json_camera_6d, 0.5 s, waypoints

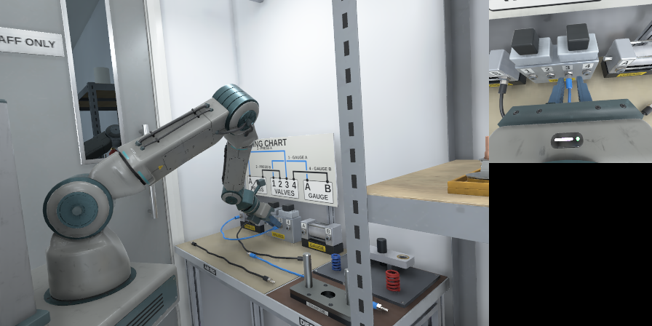R 110 221 1104, 66 57 48, 59 -1 -80, 24. Base. Camera 389, -8 -99 -8
{"arm": {"position": [0.110, 0.221, 1.104], "rotation": [0.454, -0.821, 0.345, 0.595, -0.009, -0.804], "gripper": 0.024}, "base": [0.000, 0.000, 0.000]}

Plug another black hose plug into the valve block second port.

{"arm": {"position": [0.133, 0.206, 0.996], "rotation": [0.576, -0.817, 0.012, 0.110, 0.063, -0.992], "gripper": 0.029}, "base": [0.000, 0.000, -0.001]}
